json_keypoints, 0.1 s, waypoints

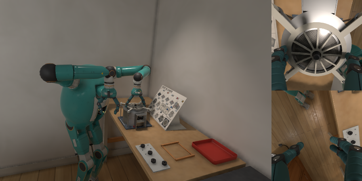R 380 -257 227, 1 0 -100, 84 55 1, 66, tips 0 -42 145, 12 41 146, -12 41 146. L 370 125 151, -1 -1 -100, -64 -77 1, 126, tips 0 80 143, 12 -79 144, -12 -79 144. Base. Camera 938 -1030 615, -43 87 -25, 88 46 8
{"right": {"points": [379.4, -257.3, 346.5, 344.4, -280.6, 226.2, 415.9, -233.6, 226.8], "thumb": [0.0, -41.9, 145.2], "index": [11.5, 40.7, 146.4], "middle": [-11.5, 41.0, 146.3]}, "left": {"points": [370.9, 125.6, 271.5, 323.4, 68.5, 152.3, 416.5, 181.0, 150.7], "thumb": [0.0, 80.4, 142.7], "index": [11.5, -78.7, 144.2], "middle": [-11.5, -78.9, 144.0]}, "base": [0.0, 0.0, 0.000]}

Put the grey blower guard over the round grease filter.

{"right": {"points": [379.5, -257.3, 346.5, 344.1, -281.1, 226.3, 415.8, -233.4, 226.6], "thumb": [0.0, -42.1, 145.2], "index": [11.5, 40.8, 146.4], "middle": [-11.5, 41.3, 146.3]}, "left": {"points": [369.2, 125.7, 263.4, 322.4, 69.0, 143.7, 416.3, 180.6, 143.0], "thumb": [0.0, 72.6, 146.0], "index": [11.5, -72.2, 147.0], "middle": [-11.5, -73.7, 145.9]}, "base": [0.0, -0.2, 0.000]}
